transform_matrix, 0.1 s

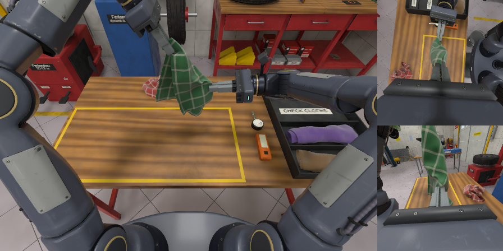R 500 -79 239, 11 98 -16, 99 -11 0, 2. L 492 52 377, 0 -49 -87, -100 0 0, 2. Base. Head 0 52. Camera 48 -1 617, 61 0 -79, 0 -100 0
right matrix: 0.014 0.994 0.106 0.500 0.164 -0.107 0.981 -0.079 0.986 0.004 -0.165 0.239; gripper: 0.002
left matrix: 0.006 -1.000 -0.002 0.492 -0.874 -0.004 -0.486 0.052 0.486 0.004 -0.874 0.377; gripper: 0.002
base: 0.000 0.000 0.000
head: 0.001 0.909

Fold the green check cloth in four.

right matrix: 0.016 0.994 0.106 0.500 0.140 -0.107 0.984 -0.075 0.990 -0.001 -0.141 0.235; gripper: 0.003
left matrix: 0.002 -1.000 0.005 0.491 -0.882 -0.004 -0.470 0.051 0.470 -0.003 -0.882 0.379; gripper: 0.000
